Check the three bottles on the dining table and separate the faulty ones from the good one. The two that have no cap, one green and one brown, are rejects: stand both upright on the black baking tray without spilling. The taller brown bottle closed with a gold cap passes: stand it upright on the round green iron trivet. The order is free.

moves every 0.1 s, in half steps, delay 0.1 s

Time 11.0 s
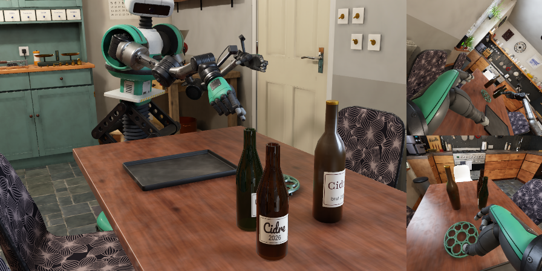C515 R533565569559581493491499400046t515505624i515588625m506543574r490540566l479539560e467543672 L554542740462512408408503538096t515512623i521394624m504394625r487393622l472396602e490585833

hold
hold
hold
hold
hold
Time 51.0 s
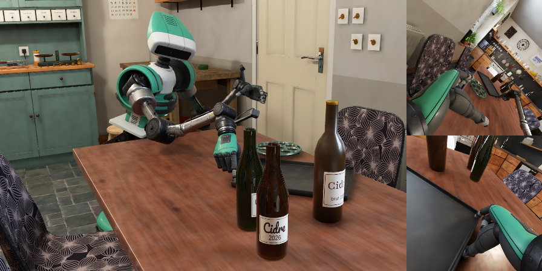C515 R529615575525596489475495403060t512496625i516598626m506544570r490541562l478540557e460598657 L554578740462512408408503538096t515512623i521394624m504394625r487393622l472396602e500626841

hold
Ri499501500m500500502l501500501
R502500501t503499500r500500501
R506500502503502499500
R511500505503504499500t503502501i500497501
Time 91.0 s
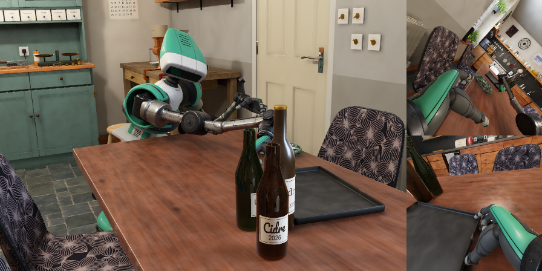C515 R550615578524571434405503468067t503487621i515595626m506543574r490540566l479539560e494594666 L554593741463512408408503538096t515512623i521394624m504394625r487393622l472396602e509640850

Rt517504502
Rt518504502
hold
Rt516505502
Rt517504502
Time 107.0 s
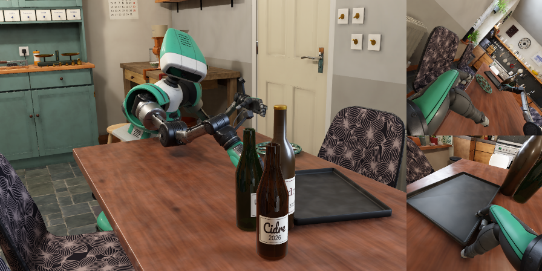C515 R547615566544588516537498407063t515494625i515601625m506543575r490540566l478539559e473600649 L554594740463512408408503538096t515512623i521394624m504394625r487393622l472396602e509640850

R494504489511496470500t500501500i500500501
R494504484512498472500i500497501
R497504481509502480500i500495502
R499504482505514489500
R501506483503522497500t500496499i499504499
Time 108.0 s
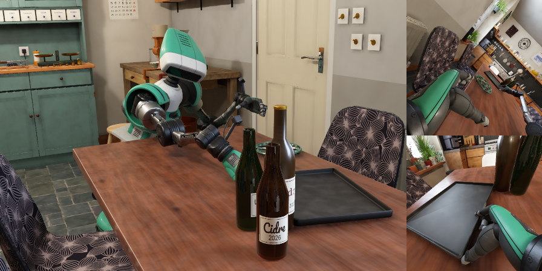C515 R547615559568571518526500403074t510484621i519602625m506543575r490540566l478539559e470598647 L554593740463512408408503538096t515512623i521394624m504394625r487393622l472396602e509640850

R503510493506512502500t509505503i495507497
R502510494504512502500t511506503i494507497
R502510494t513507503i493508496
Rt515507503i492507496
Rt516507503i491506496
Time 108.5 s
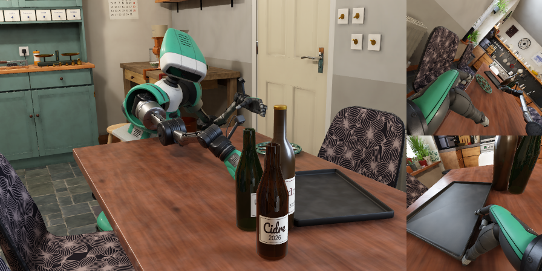C515 R548616558568572516522501403075t509485621i521606624m506543575r490540566l478539559e471598648 L554594740463512408408503538096t515512623i521394624m504394625r487393622l472396602e509640850

Rt514508503i490506496
Rt515509503i489506496
Rt516509503i488505496
R498508495506512502500t516510503
R496508494505514504500t517510504i487504497
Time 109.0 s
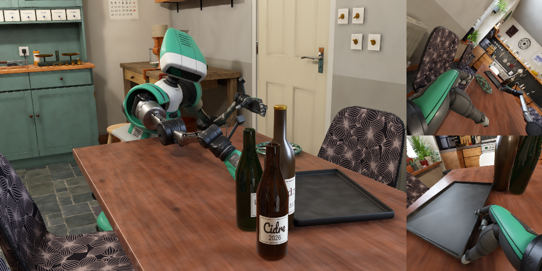C515 R548616558568572516523501403075t510485622i520606624m506543575r490540566l478539559e471597648 L554593741463512408408503538096t515512623i521394624m504394625r487393622l472396602e509640850

R496508494505514504500t516510504i486504497
R495508491507516505500t516511504i486504496
R495510491507518505500t517511503i485503496
R493510491507520505500t518511504
R492510492506520507500t520511504i484502496
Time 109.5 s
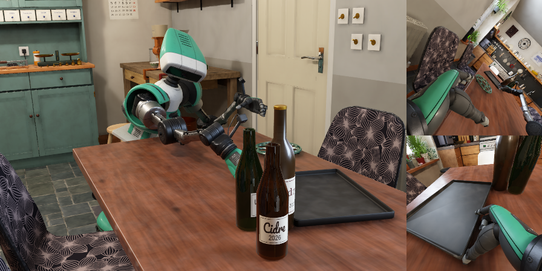C515 R548615558566574516521502402074t508486622i520607624m506543575r490540566l478539559e472597648 L554594741463512408408503538096t515512623i521394624m504394625r487393622l472396602e509640850

R491510492506520507500t521512504i483502496
R491510492506522507500i482502496
R491510492508522508500t522512504i481501496
R489510491508524506500t523513504
R489510491507524505500t523512504i480499496
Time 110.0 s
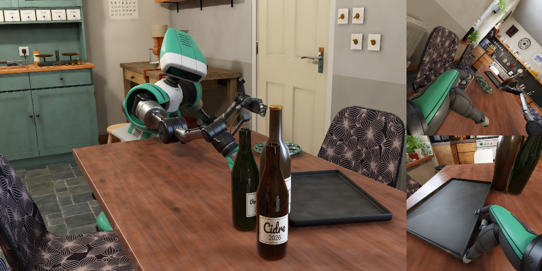C515 R548615558562577513516504401073t508488622i520608623m506543575r490540566l478539559e472596648 L554594740463512408408503538096t515512623i521394624m504394625r487393622l472396602e509640850

R491510492508522506500t523512504
R492510492508520506500t523512504i479497497
R492510494508520506500t524512504
R492512494508520506500t524512504i479497497
R490512493509520504500t525512504
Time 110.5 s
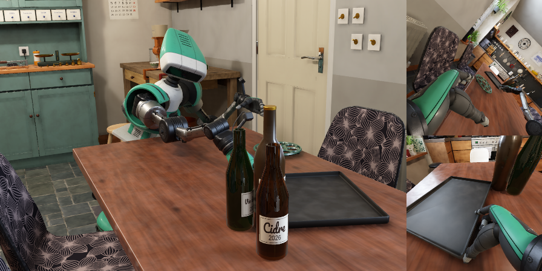C515 R547615558560579511512504401072t507488622i520607623m506543575r490540566l478539559e473595648 L554594741463512408408503538096t515512623i521394624m504394625r487393622l472396602e509640850

Rt526512504
R490512493508520501500t528512504i479496497
hold
Rt529513503i478496497
Rt530513503
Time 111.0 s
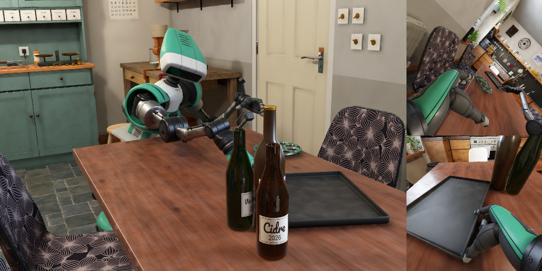C515 R547615557559580510510505401072t508488622i522607624m506543575r490540566l478539559e473595648 L554594740463512408408503538096t515512623i521394624m504394625r487393622l472396602e509640850

Rt530513503i477496497
R489510495508520501500t532514502i477496497
R487510494508524501500t532514502
R485510494508526501500i476496497
R483508495508528501500t531515502
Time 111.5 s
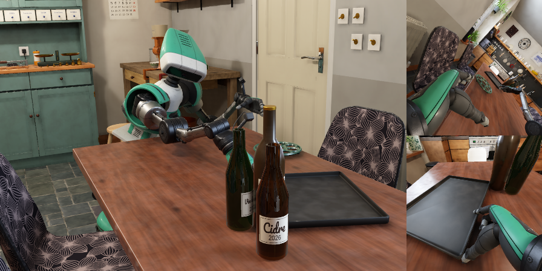C515 R547616557559580509509504401072t510487622i526606624m506543575r490540566l478539559e473596648 L554594740463512408408503538096t515512623i521394624m504394625r487393622l472396602e509640850

R481506494509528504500i474496497
R481508494508526506500
R482506497508526508500t525514502
R480508496508526508500
R480508496510526507500t522513501i474497496
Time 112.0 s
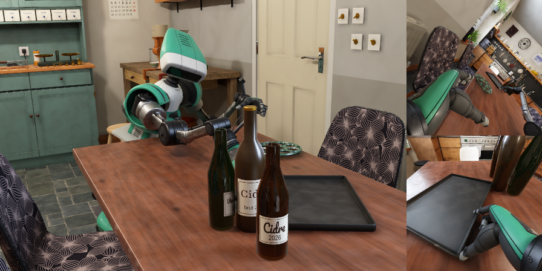C515 R544616556556583503499504400071t517489624i525606624m506543575r490540566l478539559e473599649 L554594740463512408408503538096t515512623i521394624m504394625r487393622l472396602e509640850

R480506496510526507500i474497496
R480506496508526506500t521512501
R479508498508524506500t520511501
R479508498508524506500i474497496
R481508498507524505500t520510501i474497496
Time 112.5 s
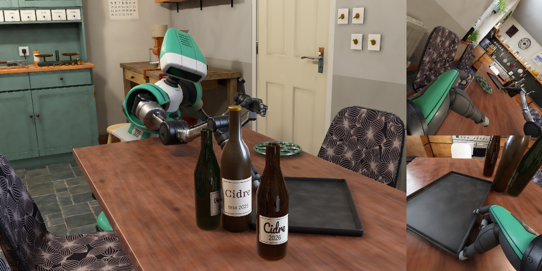C515 R541616556552586500491505401070t518490624i525607624m506543575r490540566l478539559e473599649 L554594740463512408408503538096t515512623i521394624m504394625r487393622l472396602e509640850

R483508499507522503500
R486508498t520509501
Rt519509501
Rt519508501i475498496
Rt518508501
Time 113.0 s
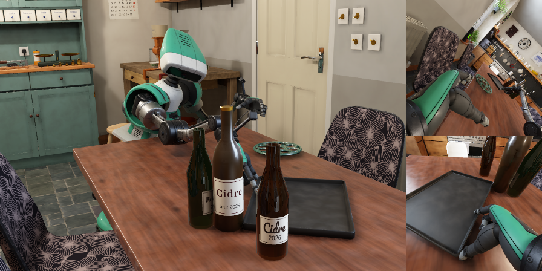C515 R540616555550587498487505401070t517490624i524607624m506543575r490540566l478539559e473599649 L554594740463512408408503538096t515512623i521394624m504394625r487393622l472396602e509640850

Rt517508502
R487508501t517507502
R482508501507514503500
R477508503508512508500t517506501i476498496
R474508504506510511500t516506501
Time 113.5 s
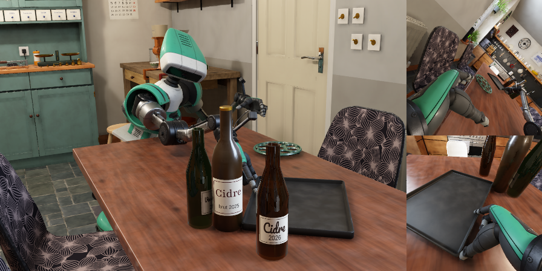C515 R539615556549587498487505401070t517490624i524607624m506543575r490540566l478539559e473599649 L554594740463512408408503538096t515512623i521394624m504394625r487393622l472396602e509640850

R472508505506508516500t516505501i476498496
R467506505505508518500t514505501i476498496
R466508507505506519500t514504501
R466508507504506521500t514504501i480499496
R466508507504506521500t513504501i481499496
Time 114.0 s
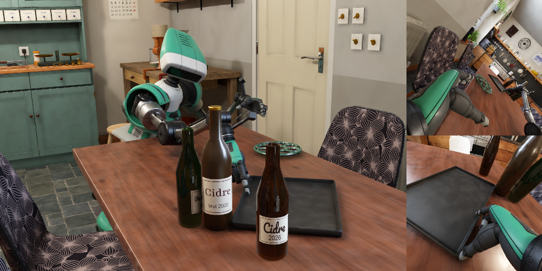C515 R533615557536593500493503400071t518489623i515607623m506543575r490540566l478539559e471599648 L554594740463512408408503538096t515512623i521394624m504394625r487393622l472396602e509640850

R466508507504506521500
R466508507503508523500t511504501
R465506506500512524500t510504501i488500496
R463506504500512524500t509504501
R462504503501514522500t508504501i489501496
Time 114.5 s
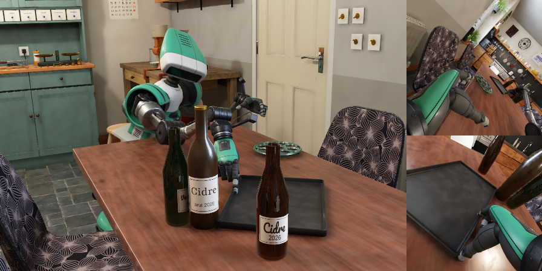C515 R526616559519598501496502400072t519488623i510606623m506543575r490540566l478539559e471598647 L554594740463512408408503538096t515512623i521394624m504394625r487393622l472396602e509640850

R463504506502514520500t508505501i490502496
R463502504500514520500t508505501i491503496
R468502504500512515500i492503496
R472502503500512511500i493503496
R477502503i493503496
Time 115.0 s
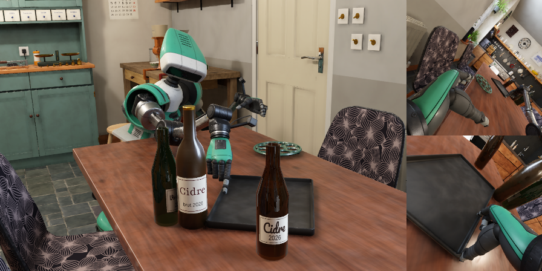C515 R518616559503600501495501400072t516488623i511606623m506543575r490540566l478539559e469598647 L554594740463512408408503538096t515512623i521394624m504394625r487393622l472396602e509640850

Ri493503496
Ri493503497
Rt510502501
Rt509502501
R494500499499512502500t507502501i492503497
